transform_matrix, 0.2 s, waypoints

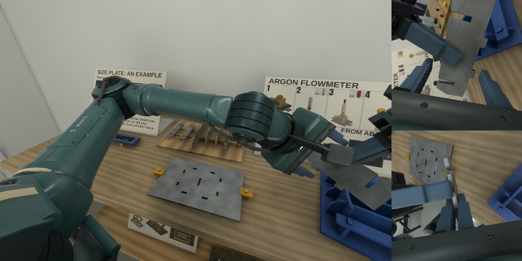R 453 -53 173, -7 59 -80, 63 -60 -49, 6. L 458 -26 168, 61 -61 -50, -35 35 -87, 77. Base. Head 34 28. Camera 105 51 367, 73 49 -48, 56 -83 0
right matrix: 0.770 0.634 -0.069 0.453 0.543 -0.595 0.593 -0.053 0.335 -0.494 -0.802 0.173; gripper: 0.006
left matrix: -0.706 -0.354 0.613 0.458 -0.708 0.350 -0.613 -0.026 0.003 -0.867 -0.498 0.168; gripper: 0.077
base: 0.000 0.000 0.000
head: 0.589 0.497

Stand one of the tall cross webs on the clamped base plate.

right matrix: 0.771 0.634 -0.069 0.453 0.542 -0.594 0.595 -0.053 0.336 -0.496 -0.801 0.175; gripper: 0.000
left matrix: -0.706 -0.355 0.612 0.457 -0.708 0.351 -0.613 -0.024 0.003 -0.867 -0.499 0.169
